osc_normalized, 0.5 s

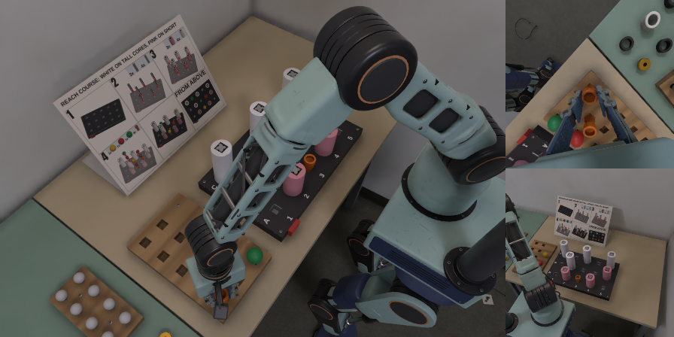R 294 401 65, 0 0 -100, 49 87 1, 30. Camera 84 574 929, 33 -46 -82, -80 -59 0

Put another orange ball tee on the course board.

[0.001, -0.011, 0.218, 0.000, 0.000, 0.000, 1.00]
